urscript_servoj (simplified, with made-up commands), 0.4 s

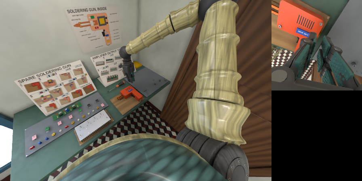R joints 134 36 31 108 -58 -65 -161, 682 -271 944, -15 -8 -98, 40 -91 1, 14. Torso joints 606. Base. Head -27 47. Camera 122 -36 1454, 61 -30 -73, -45 -89 0
servoj([2.3324, 0.6284, 0.5387, 1.8857, -1.0083, -1.1378, -2.8075])
rq_move(223)
set_torso([0.606])
set_base([0.000, 0.000, 0.0000])
set_head([-0.4627, 0.8187])

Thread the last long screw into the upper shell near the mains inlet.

servoj([2.3289, 0.6464, 0.5566, 1.8847, -1.0377, -1.1474, -2.9458])
set_base([0.000, 0.000, 0.0002])
set_head([-0.4603, 0.8179])
